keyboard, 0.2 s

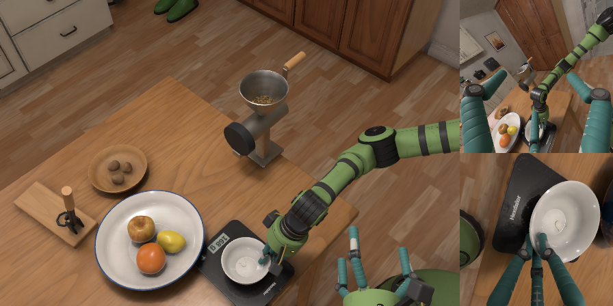R 43 1056 462, -38 92 -10, -90 -39 -17, 12. L 187 684 322, 9 7 99, 100 3 -9, 102. Camera 1100, -4 80 60, 100 5 0

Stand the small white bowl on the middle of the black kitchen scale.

R> x12
